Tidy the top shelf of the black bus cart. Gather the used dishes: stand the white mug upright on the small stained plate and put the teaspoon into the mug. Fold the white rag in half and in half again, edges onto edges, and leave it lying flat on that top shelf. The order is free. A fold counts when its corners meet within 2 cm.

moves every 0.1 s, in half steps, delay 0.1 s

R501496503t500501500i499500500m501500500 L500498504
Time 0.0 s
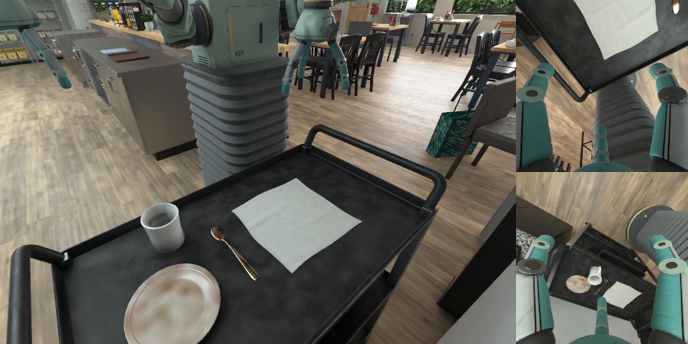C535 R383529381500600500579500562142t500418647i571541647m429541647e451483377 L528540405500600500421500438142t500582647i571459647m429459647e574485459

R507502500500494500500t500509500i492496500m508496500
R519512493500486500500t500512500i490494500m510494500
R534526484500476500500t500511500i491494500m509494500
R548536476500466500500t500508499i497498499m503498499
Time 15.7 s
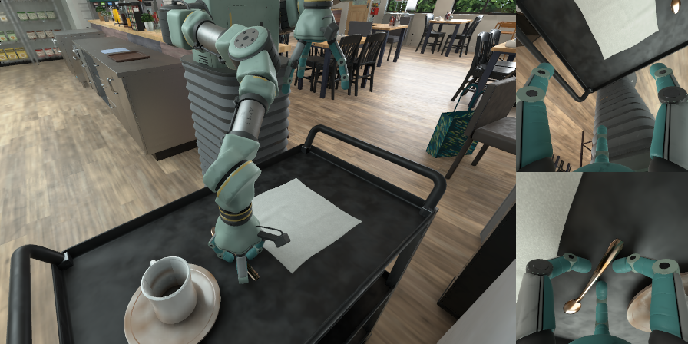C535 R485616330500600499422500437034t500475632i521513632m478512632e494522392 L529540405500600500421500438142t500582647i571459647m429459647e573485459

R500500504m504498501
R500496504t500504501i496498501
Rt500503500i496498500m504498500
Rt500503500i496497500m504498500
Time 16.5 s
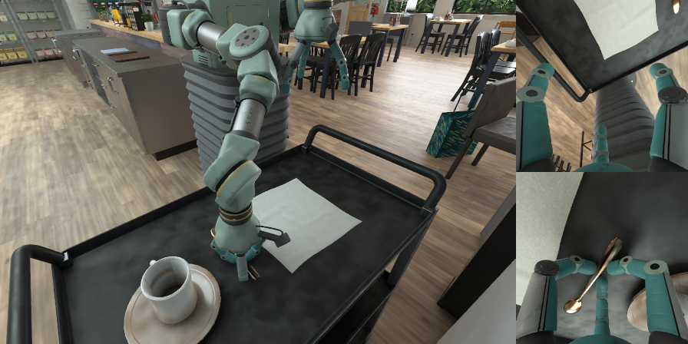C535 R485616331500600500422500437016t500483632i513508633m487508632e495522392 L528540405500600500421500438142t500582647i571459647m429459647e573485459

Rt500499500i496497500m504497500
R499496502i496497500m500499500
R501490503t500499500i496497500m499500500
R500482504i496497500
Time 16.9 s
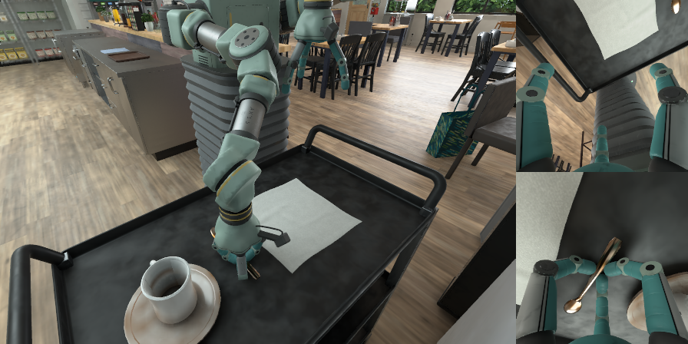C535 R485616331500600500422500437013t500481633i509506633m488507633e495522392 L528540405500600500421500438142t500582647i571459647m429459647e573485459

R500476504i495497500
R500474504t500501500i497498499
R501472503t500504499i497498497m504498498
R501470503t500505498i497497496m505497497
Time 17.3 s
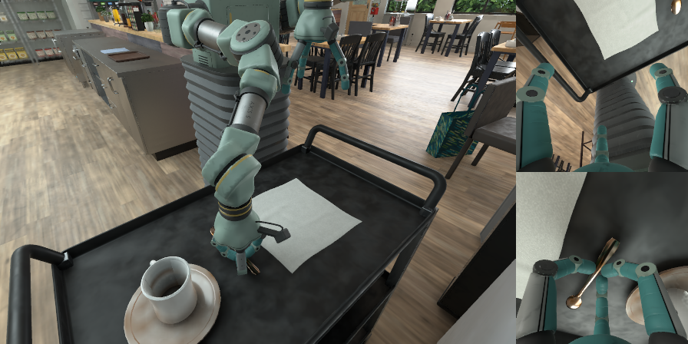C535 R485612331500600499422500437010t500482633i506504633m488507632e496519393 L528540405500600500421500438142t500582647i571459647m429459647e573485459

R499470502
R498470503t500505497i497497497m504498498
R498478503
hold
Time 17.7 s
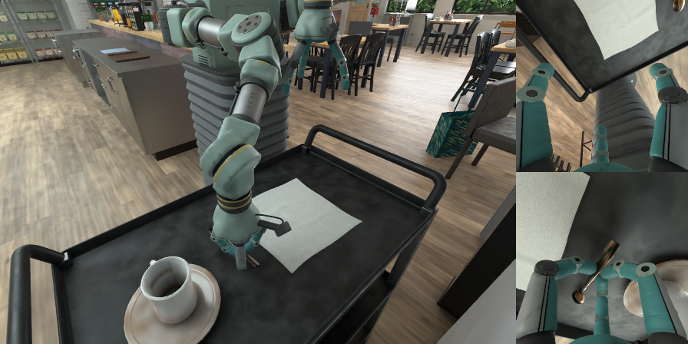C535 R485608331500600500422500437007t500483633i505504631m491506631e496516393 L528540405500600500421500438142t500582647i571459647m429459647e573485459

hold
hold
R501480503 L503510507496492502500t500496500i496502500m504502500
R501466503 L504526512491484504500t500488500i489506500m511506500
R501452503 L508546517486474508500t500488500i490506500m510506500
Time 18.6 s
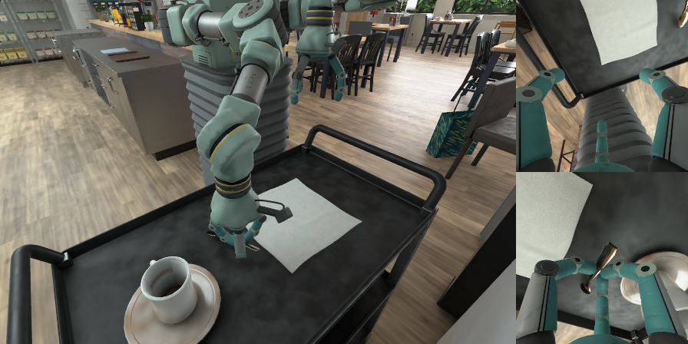C535 R485599331500600499422500437007t500483633i505504631m491506631e498508394 L530551408495599488437488423113t500566647i556468647m444468647e585499464

R501456503 L508570521478460512500t500494500i490505500m510505500
R500470504 L508568521479460511500t500492500i490505500m510506500
L508568521479460511500t500492500i490506500m510506500
L506566520481460512500t500491500i490506500m510506500e527590536
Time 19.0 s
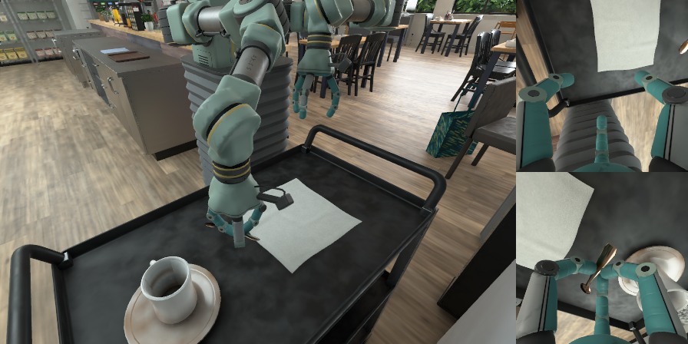C535 R485592331500600499422499437007t500483633i505504631m491506631e498505395 L532564410492596474459473413090t500558647i544475647m456475647e592513470

R499498502 L507564519481462512500t500492500i490506500m510506500e521586534
L507554516485468509500t500492500i489506500m511506500
L504540512489476507500t500490500i489506500m511506500
L502520508493486503500t500488500i495503500m505503500
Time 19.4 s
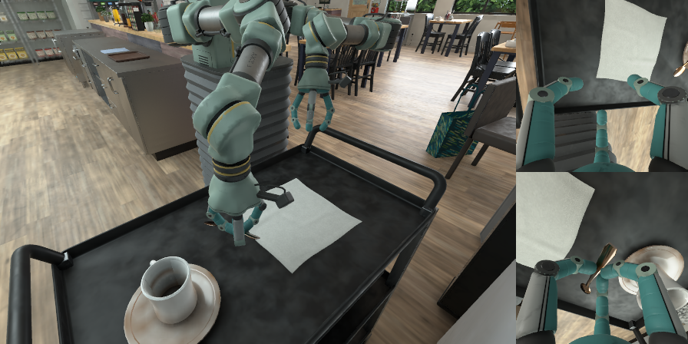C535 R485593331500600500422500437007t500483633i505504631m491506631e498505395 L533575413493592462481462410065t500548647i532482647m469482647e595526475

Lt500488500i496503500m504503500
L498500503t500487500
L498498503500500500500t500494498i490506497m510506497
Lt500497500i499500500m501500500
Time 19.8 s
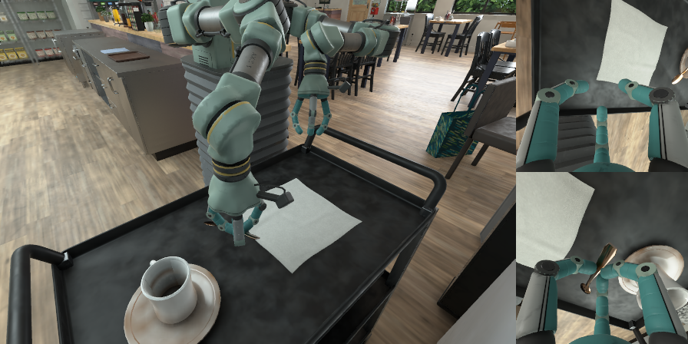C535 R485592331500600500422500437007t500483633i505504631m491506631e498505395 L533577413494591460485459410046t500532647i526485647m474485647e595527476

Lt500498500i501499500m499499500
hold
hold
L500496504
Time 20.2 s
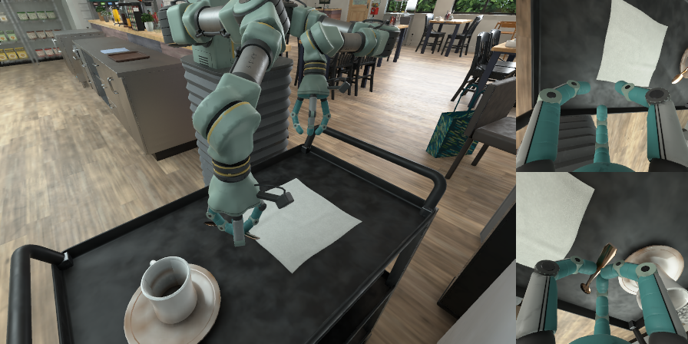C535 R485592331500600500422500437007t500483633i505504631m491506631e498505395 L533577413493591460485459410043t500530647i525485647m475485647e595527476

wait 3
R492474497496510500500
R486450491489520498500
R477422483483530497500
R474410481481536497500
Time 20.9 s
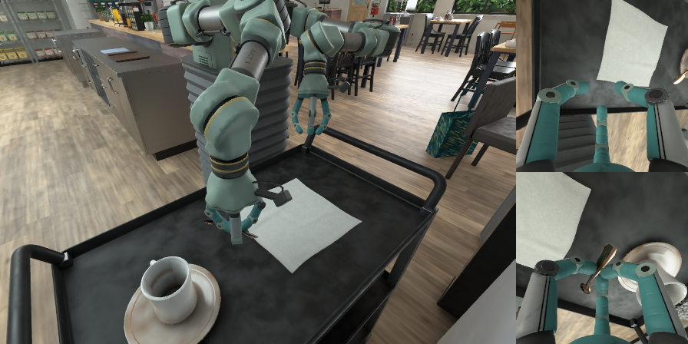C535 R484588329500600496418498443007t500483633i505504631m491506631e499501396 L533577413493591460485460410043t500530647i526485647m475485647e595527476

R473404479478538498500
R472404477478540498500
R468410473478540498500
R464418470479540496500
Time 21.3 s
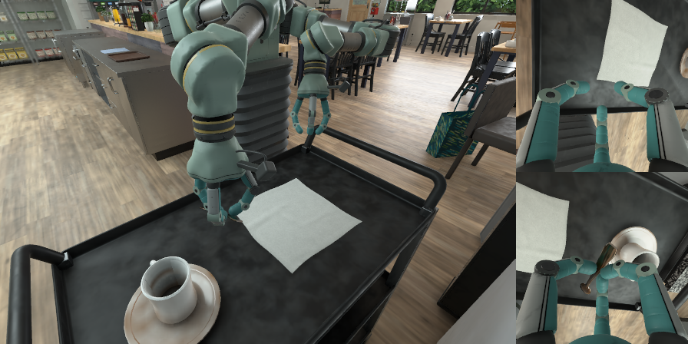C535 R479572325500599483407493464007t500483633i505504631m491506631e500493400 L533576414494591460485459410043t500530647i526485647m475485647e595527476

R461434468479540496500
R459446467479540496500
R460460466478540498500e498504496
R460470466478540498500e498516492
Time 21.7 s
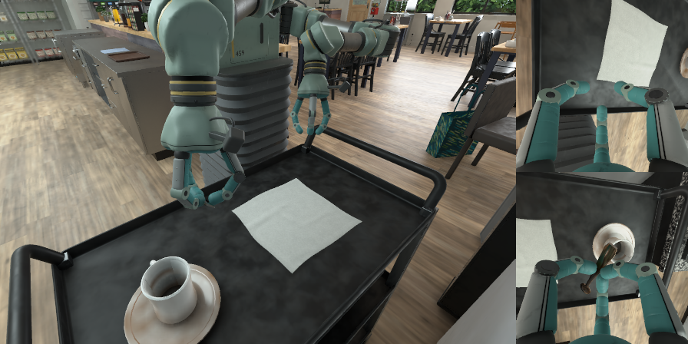C535 R472560318496596471401492489007t500483633i505504631m491506631e500490400 L533577414493591460485459410043t500530647i526485647m475485647e595527476

R459480464476540497500e499524490
R455486462476540497500
R453490459476540497500
R454492457478540498500
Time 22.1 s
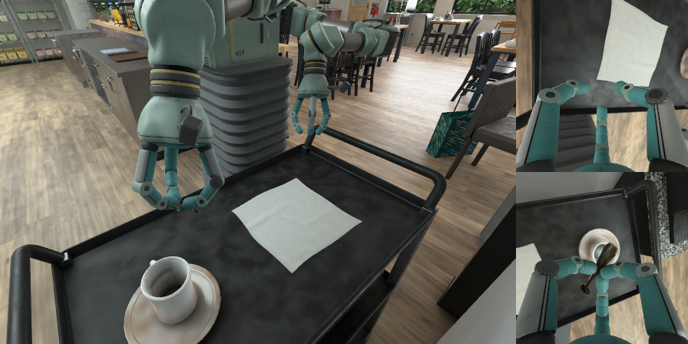C535 R465557311489591460401494514007t500483633i505504631m491506631e500494399 L533576414493591460485459410043t500530647i526485647m475485647e595527476

R454494457478540498500
R454494457476540497500
R453494459476540497500
R455492460479538496500
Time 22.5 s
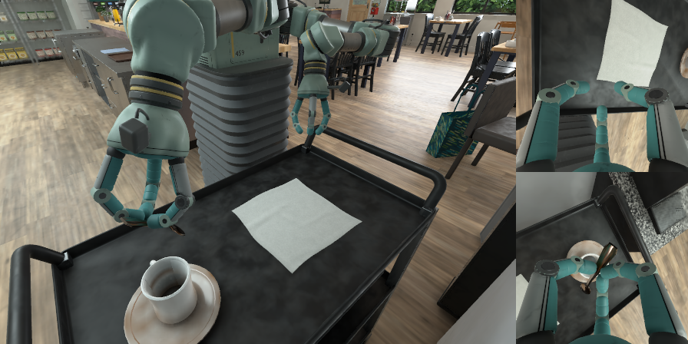C535 R456556303479585452408499539007t500483633i505504631m491506631e498502395 L533577414493591460485460410043t500530647i526485647m475485647e595527476

R460492466481534497500
R468494473485526498500
R482496484489516498500
hold
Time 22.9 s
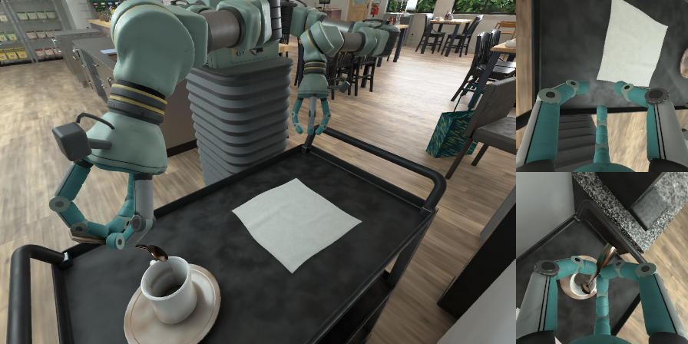C535 R449556296470580448417506556007t500483633i505504631m491506631e495507392 L533577413494591460485460410043t500530647i526485647m475485647e595527476

hold
hold
hold
hold
R500516507
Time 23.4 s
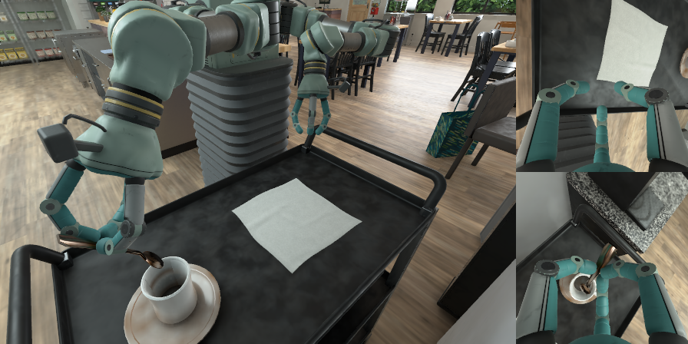C535 R449555296470579447418507557007t500483633i505504631m491506631e495507392 L533577414494591460485459410043t500529647i526485647m475485647e595527476

R503538511500502500500
R504562512
R505572510
R503578511
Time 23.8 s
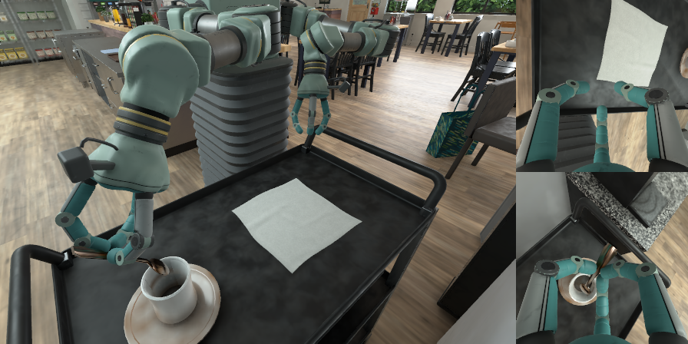C535 R449565297469579448419507558007t500483633i505504631m491506631e496514393 L533577414494591460485460410043t500529647i526485647m475485647e595527476

R503574511
R501562510498500499500
R504550509
R504540509e499524502
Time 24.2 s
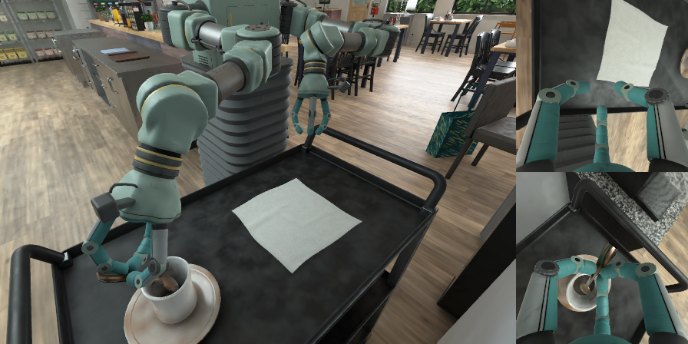C535 R450577298469579447419507558007t500483633i505504631m491506631e496522393 L533577414494591460485460410043t500529647i526485647m475485647e595527476

R504532509
R502520508
hold
hold
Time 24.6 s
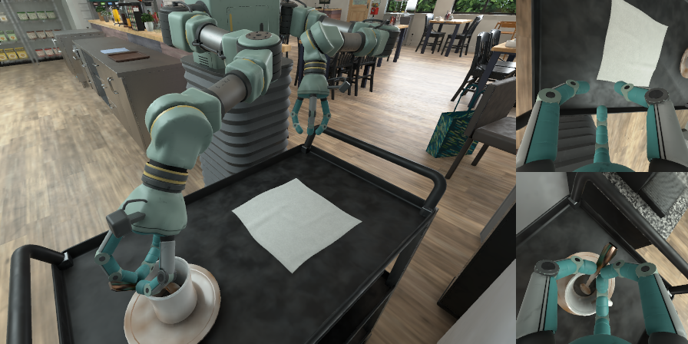C535 R450582299470579447419507558007t500483633i505504631m491506631e497524394 L533577414494591460485460410043t500529647i526485647m475485647e595527476

hold
Rt500504498i497498499m502498499
Rt500501500i499499500m501499500
Rt500499500i501500500m499500500
Rt500498500i502501500m498501500
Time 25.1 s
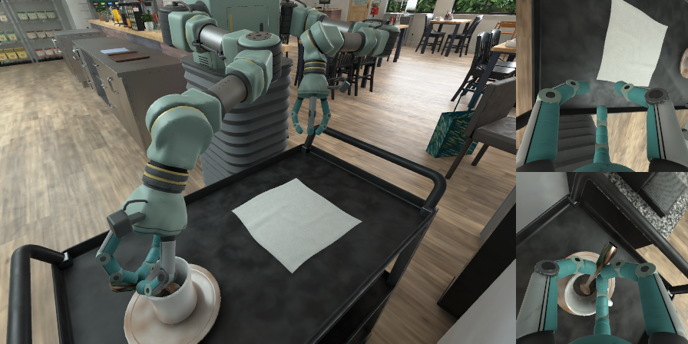C535 R450582299470579447419507558007t500482634i505504632m491505632e497524394 L533577414494591460485459410043t500529647i526485647m475485647e595527476

Rt500496499i503502499m497502499
Rt500495500i505503500m495503500
Rt500499500i509505501m495503501
Rt500502499i508504501m496503501
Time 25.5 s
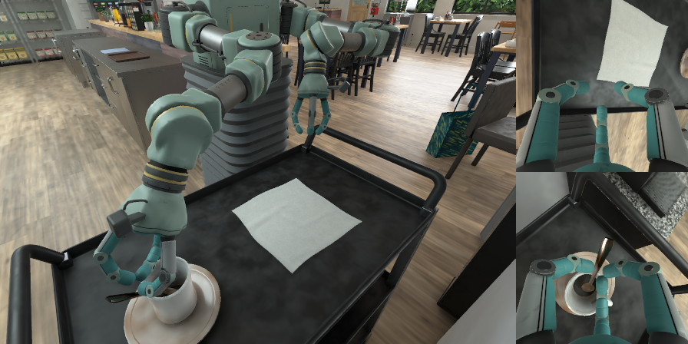C535 R450582299470579447419507558017t500478633i510507632m487508631e497524394 L533577414494591460485460410043t500529647i526485647m475485647e595527476

Rt500503499i506503501
Rm498501501
hold
hold
R503476511
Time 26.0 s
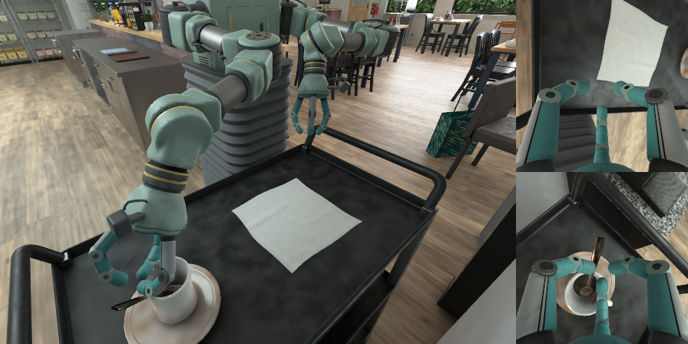C535 R450582299470579447419507558022t500481632i516510633m484510633e497524394 L533577414494591460485460410043t500529647i526485647m475485647e595527476

R509456520
R515436528
R519434533
R527438540508500495500
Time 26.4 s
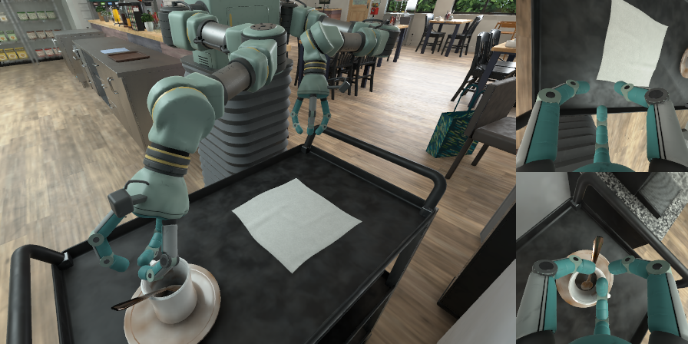C535 R453574302470579447419508558022t500481632i516510633m484510633e501518397 L533577414494591460485460410043t500530647i526485647m475485647e595527476

R535446546517500492500
R548452559527500486500
R559456568534500484500
R564456571536500480500
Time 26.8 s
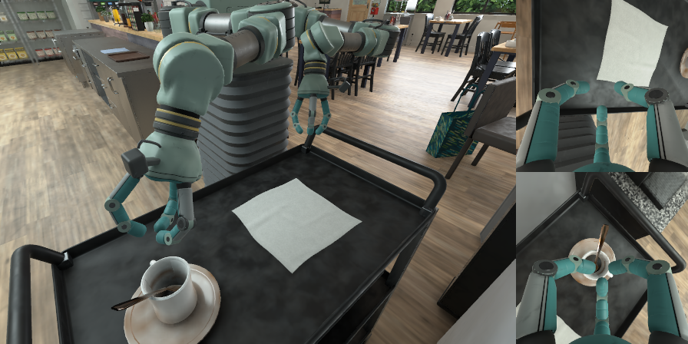C535 R461565312476587458419506558022t500481632i516510633m484510633e504507401 L533577414494591460485460410043t500530647i526485647m475485647e595527476

R561458569536500480500
R554466557531500481500
R541474544523500486500
R523486527514502492500
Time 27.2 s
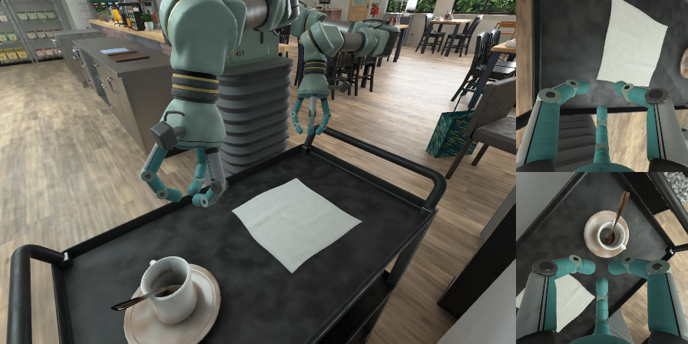C535 R471560322486596475419504559022t500481632i516510633m484510633e504497403 L533576414493591460485459410043t500529647i526485647m475485647e595527476

hold
hold
hold
R498496503
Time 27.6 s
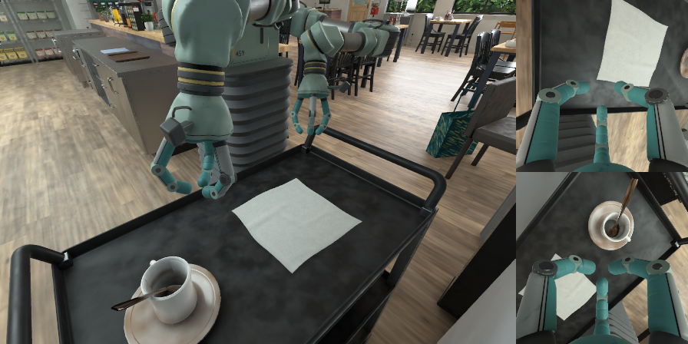C535 R472559324487597478420503560022t500481632i516510633m484510633e504496403 L533577414493591460485460410043t500530647i526485647m475485647e595527476

hold
Rt500498502i503501502m498501502
Rt500485511i514508511m486508511
Rt500465516i534519517m466519517
Rt500448512i547527512m453527512
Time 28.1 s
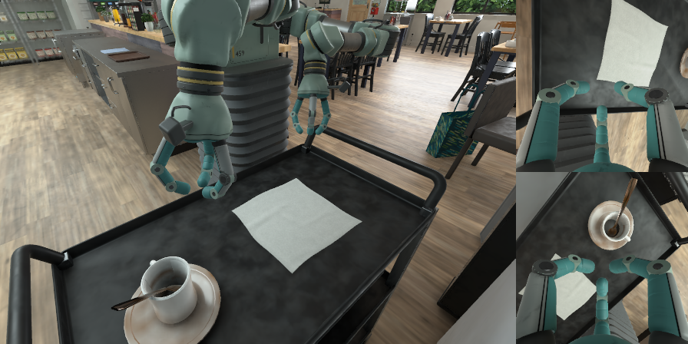C535 R472559324487597478420503560040t500472640i524514640m476514640e504496403 L533577414493591460485459410043t500530647i526485647m475485647e595527476

Rt500458504i541524503m459524503
Rt500471498m476514497
Rt500487497
hold
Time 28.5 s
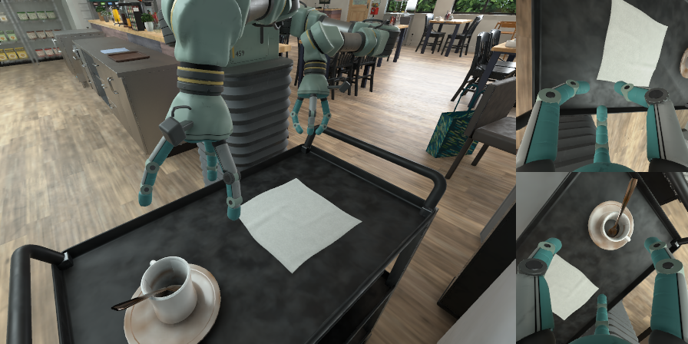C535 R472559324487597478420503560142t500421648i569540648m431540648e504496403 L533577414493591460485459410043t500530647i526485647m475485647e595527476

Ri501500499
R499500506501502498500t500511500i493496499m506496499
R499504513503510495500t500513500i490494499m510494499 L497500501
R501510522504520490500t500512500i491495500 L496504500
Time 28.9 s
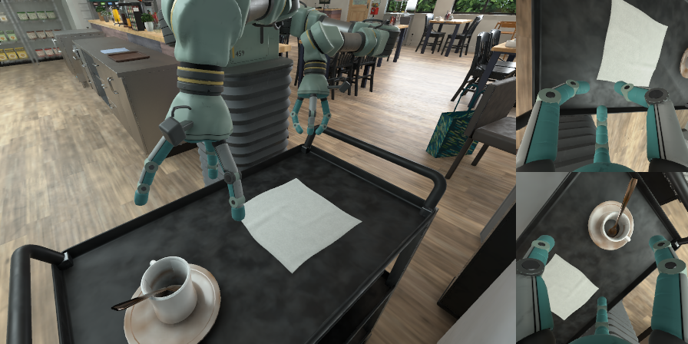C535 R472559324487597478420503560137t500424647i566538647m434538647e504496403 L533577414493591460485459410043t500530647i526485647m475485647e595527476

R500514531506530487500t500507500i491495500m509495500 L494506499
R501516536507534485500t500505500i490494500m511494500 L494508499
R499518539510538485500t500505500i491494500m511494500 L494508499
R501518540510540485500t500505500i491494500m510494500 L494510499
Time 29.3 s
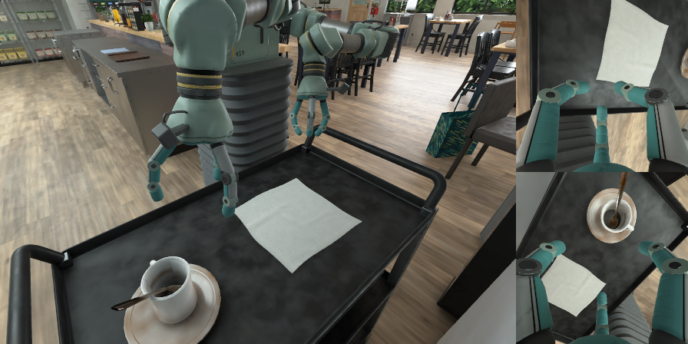C535 R473562329491598484432506574111t500435647i554531647m446531647e505497404 L532578413493591460485459410043t500530647i526485647m475485647e594528475

R499520542511540483500t500506500i490494500m510494500 L494510499
R499520542509540482500t500507500i490495500m511494500 L492510497
R499520542509540482500t500508500i490495500m510494500 L492510497
R501520540508540484500t500509500i490494500m510494500 L492510497
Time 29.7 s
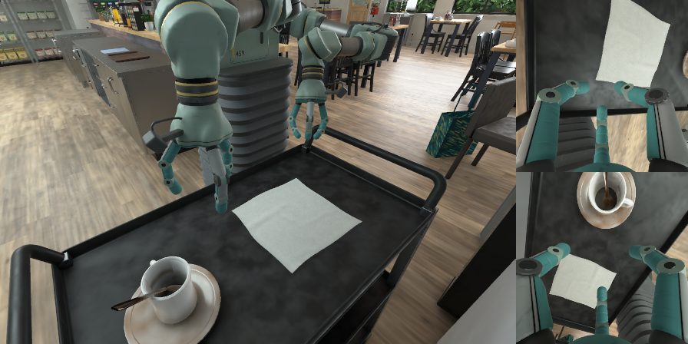C535 R473566336499600491453508588087t500443647i543525647m459524647e506497404 L531580412494591460485460410043t500529647i526485647m475485647e593530474

R499520542510540485500t500509500i490494500m510494500e502502501 L494510499
R499520542510540485500t500508500i489494500m510494500e502502501 L494510499
R499518542511540483500t500511500i490494500m509495500 L494510499
R501520540511540483500t500512500i495497500m505497500 L492510497
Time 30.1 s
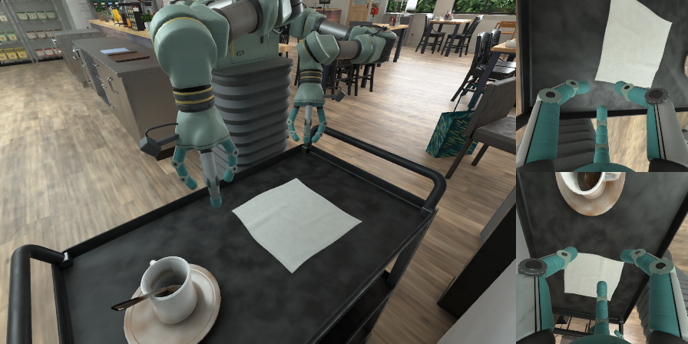C535 R474570343507600495477506597062t500454647i531518647m470517647e506497405 L530582412493591460485459410043t500529647i526485647m475485647e592531473

R501520540509538482500t500512500i496498500m503498500 L492510497
R501522540508540484500t500503499i496498499m504498499 L493510496
R499522539508540484500t500509497i485492495m514492495 L494510499
R499524542510540485500t500503500i499499500m501500500 L494508499
